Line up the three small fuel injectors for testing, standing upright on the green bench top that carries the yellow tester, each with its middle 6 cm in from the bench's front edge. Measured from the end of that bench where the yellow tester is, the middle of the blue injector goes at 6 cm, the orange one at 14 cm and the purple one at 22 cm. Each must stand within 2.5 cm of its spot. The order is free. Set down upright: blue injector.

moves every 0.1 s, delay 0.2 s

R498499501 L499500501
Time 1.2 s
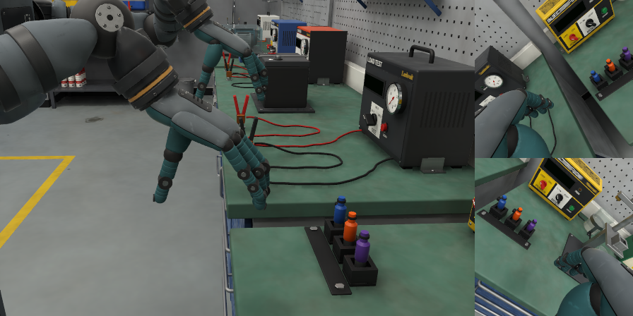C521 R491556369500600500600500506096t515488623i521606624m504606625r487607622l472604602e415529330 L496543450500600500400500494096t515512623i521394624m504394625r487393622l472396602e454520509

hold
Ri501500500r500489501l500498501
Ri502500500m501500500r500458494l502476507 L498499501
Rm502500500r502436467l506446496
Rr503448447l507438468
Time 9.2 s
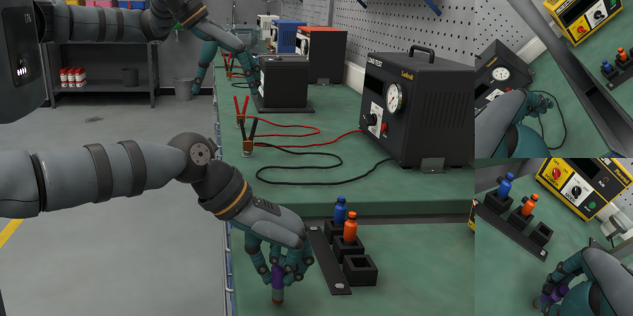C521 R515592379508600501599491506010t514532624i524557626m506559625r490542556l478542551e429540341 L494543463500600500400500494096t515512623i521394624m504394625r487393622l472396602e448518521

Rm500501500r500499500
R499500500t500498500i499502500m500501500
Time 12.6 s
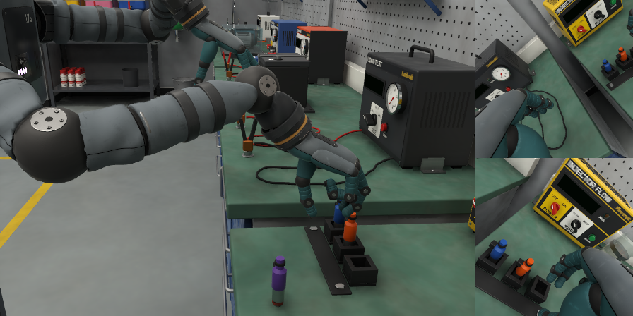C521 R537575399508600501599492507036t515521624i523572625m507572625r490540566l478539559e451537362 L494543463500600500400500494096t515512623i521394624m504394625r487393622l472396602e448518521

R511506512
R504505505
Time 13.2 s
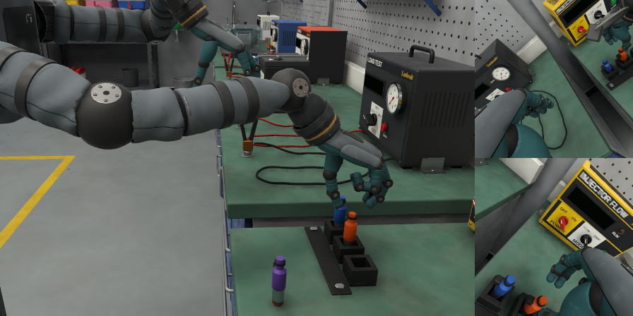C521 R548578410508600501599492507036t515521624i523572625m507572625r490540566l478539559e459534377 L494543463500600500400500494096t515512623i521394624m504394625r487393622l472396602e448518521

hold
R498500499
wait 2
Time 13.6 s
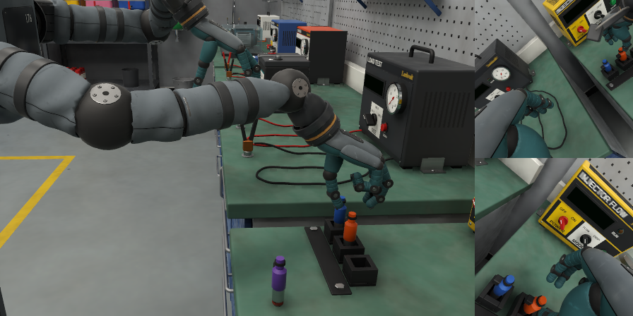C521 R548578409509600501599491506036t515521624i523572625m507572625r490540566l478539559e459534377 L494543463500600500400500494096t515512623i521394624m504394625r487393622l472396602e448518521

hold
R498506500
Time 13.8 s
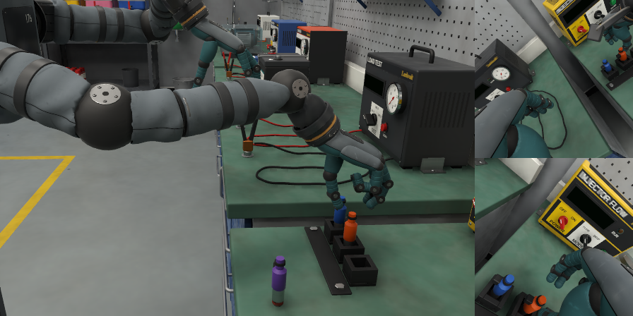C521 R548578409509600501599491506036t515521624i523572625m507572625r490540566l478539559e459534377 L494543463500600500400500494096t515512623i521394624m504394625r487393622l472396602e448518521

R498515500
R497522500
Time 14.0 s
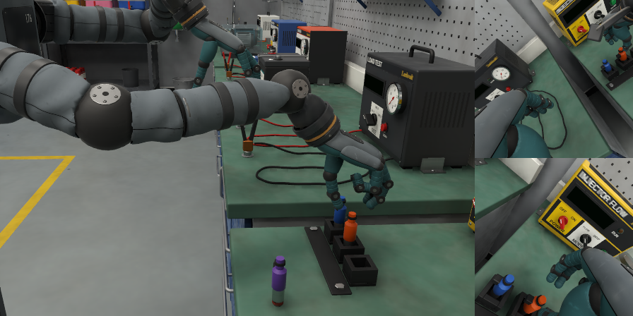C521 R548578409509600501599491506036t515521624i523572625m507572625r490540566l478539559e458534377 L494543463500600500400500494096t515512623i521394624m504394625r487393622l472396602e448518521

R497525500t500503500i500498500m500498500
R498522500t500505500i500495500m500495500
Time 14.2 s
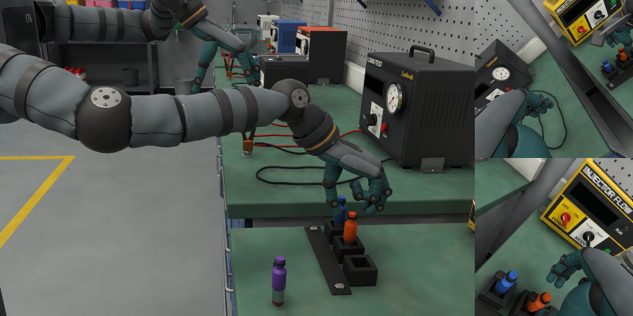C521 R548582409508600500599492506036t515521624i523572625m507572625r490540566l478539559e458535378 L494543463500600500400500494096t515512623i521394624m504394625r487393622l472396602e448518521

R498515501
R497507500t500504500i500495500m500495500
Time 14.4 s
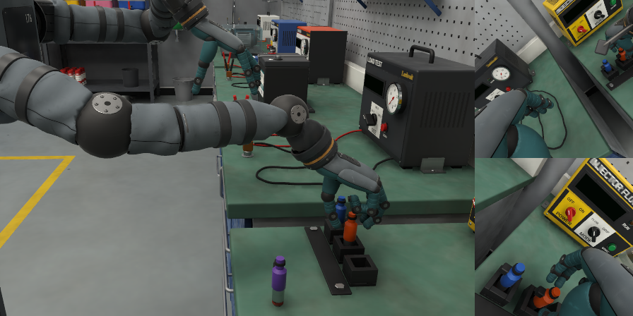C521 R548587409508600500599492506035t515522624i523572625m507572625r490540566l478539559e458537379 L494543463500600500400500494096t515512623i521394624m504394625r487393622l472396602e448518521

R497502500t500504500i500495500m500495500
Ri500495500m500495500
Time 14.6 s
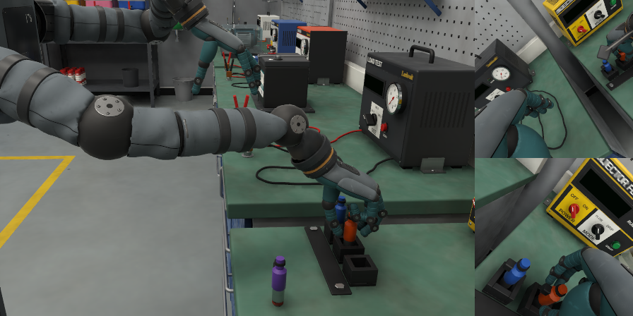C521 R548591409508600501599492506028t515525624i523568625m507568625r490540566l478539559e458538380 L494543463500600500400500494096t515512623i521394624m504394625r487393622l472396602e448518521

Rt500504500i500495500m500495500
Rt500504500i500495500m500495500
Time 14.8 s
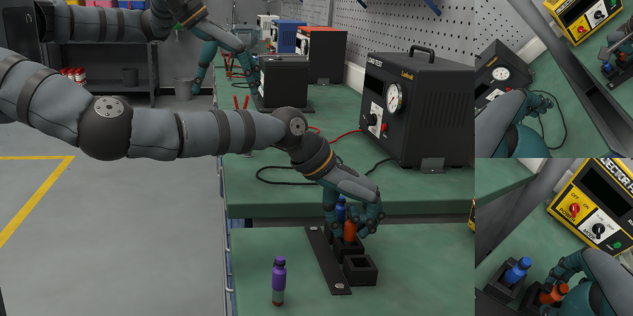C521 R548591409509600501599491506022t515528624i523565625m507565625r490540566l478539559e457539380 L494543463500600500400500494096t515512623i521394624m504394625r487393622l472396602e448518521

Rt500504500i500495500m500495500
Rt500504500i500495500m500495500
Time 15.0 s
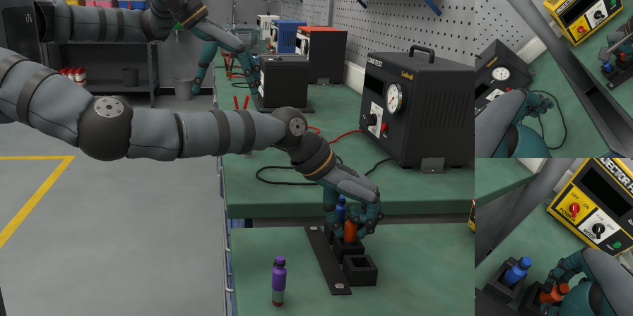C521 R548591409509600500599491506017t515530624i523562625m507562625r490540566l478539559e457539380 L494543463500600500400500494096t515512623i521394624m504394625r487393622l472396602e448518521

Rt500502499i500499499m500499499
Rt501508497i499497498m500498498r500500499l501500499
